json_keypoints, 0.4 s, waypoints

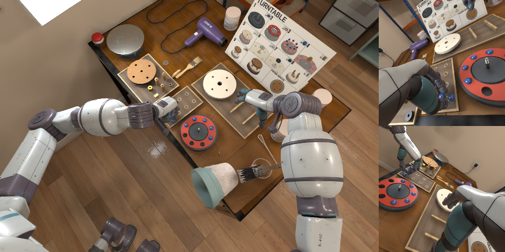R 900 -215 903, 1 0 -100, 38 92 0, 119, tips 21 -14 151, 30 130 153, 6 130 154. L 751 91 800, 0 0 -100, -100 0 0, 11, tips 22 -41 153, 34 -72 154, 9 -74 155. Base. Camera 481 -184 1695, 29 18 -94, 51 -86 -1
{"right": {"points": [898.9, -214.5, 1023.4, 873.1, -279.0, 903.4, 925.9, -150.4, 903.4], "thumb": [21.1, -14.0, 151.3], "index": [29.9, 130.0, 153.3], "middle": [6.1, 130.4, 154.1]}, "left": {"points": [750.6, 90.7, 919.7, 735.2, 90.9, 799.7, 766.7, 90.8, 799.8], "thumb": [21.5, -41.2, 153.2], "index": [33.9, -72.1, 154.2], "middle": [9.2, -74.0, 154.6]}, "base": [0.0, 0.0, 0.000]}

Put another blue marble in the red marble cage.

{"right": {"points": [898.8, -214.5, 1023.5, 873.0, -279.1, 903.4, 925.9, -150.5, 903.5], "thumb": [21.9, -14.0, 151.5], "index": [29.9, 130.2, 153.8], "middle": [6.0, 130.2, 154.1]}, "left": {"points": [749.4, 86.5, 961.0, 739.7, 86.7, 841.0, 759.7, 86.6, 841.1], "thumb": [21.5, -44.9, 152.3], "index": [33.4, -71.1, 153.8], "middle": [9.1, -71.5, 153.8]}, "base": [0.0, 0.1, 0.000]}
